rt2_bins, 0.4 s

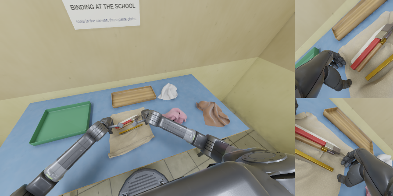R 440 -112 22, 3 0 -100, 100 7 3, 30, tips 15 25 124, 21 69 126, 4 69 126, -13 70 121, -27 72 109. L 446 125 23, 3 0 -100, -100 3 -3, 47, tips 15 -16 124, 21 -78 125, 4 -78 126, -13 -79 122, -27 -81 109. Base. Camera 70 -22 663, 66 -19 -73, -27 -96 0

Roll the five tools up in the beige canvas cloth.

0 129 129 123 128 128 128 177 128 128 128 128 128 128 128 128 128 128 128 128 128 128 128 128 127 123 128 128 128 129 128 128 128 128 128 128 128 128 128 128 128 128 128 128 128 128 128 128
